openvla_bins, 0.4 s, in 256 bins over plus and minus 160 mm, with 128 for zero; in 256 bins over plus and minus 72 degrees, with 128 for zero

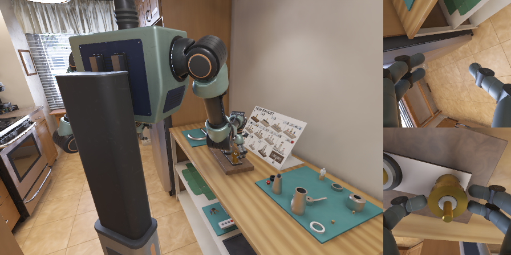R 255 165 1077, 3 93 36, 50 30 -81, 51, tips 0 -34 132, 12 34 133, -12 33 133. L -291 35 1224, 21 41 89, -19 91 -37, 60, tips 0 39 145, 12 -38 147, -12 -38 146. Base. Camera 1498, -5 -93 -37

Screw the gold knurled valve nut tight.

129 128 128 126 84 110 104 128 128 128 128 128 128 128 128 128 128 128 128 128 128 128 122 128 128 128 128 128 128 128 128 128 128 128 128
